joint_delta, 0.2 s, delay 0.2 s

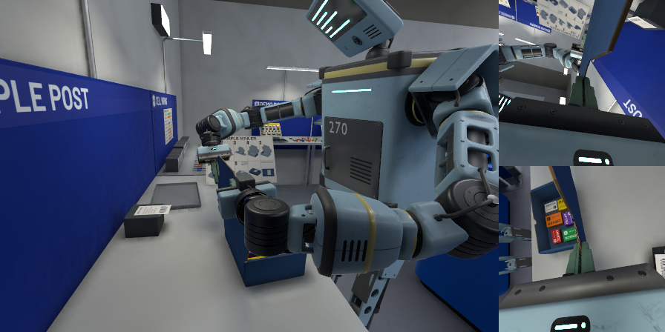R joints 77 42 -78 87 105 -67 -49, 487 -139 203, -6 58 -82, 100 -3 -9, 2. L joints 53 37 -49 73 145 -68 95, 501 124 277, -4 -100 0, 99 -4 -11, 2. Torso joints 518. Base. Camera 650 646 460, -32 -91 -25, -95 32 3

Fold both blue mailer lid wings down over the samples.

R497499499496501500497498 L452488567524448490376498 T501
